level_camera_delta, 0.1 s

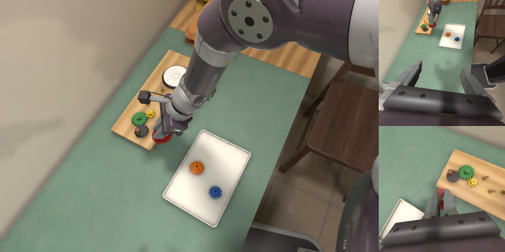R -114 629 284, -50 86 -8, -14 1 99, 15. L -117 455 -155, 9 68 73, 89 27 -36, 94. Base. Camera 1542, -4 90 43, 100 5 0

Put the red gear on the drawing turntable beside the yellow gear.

R478499547501516500486 L500500500 B500500500
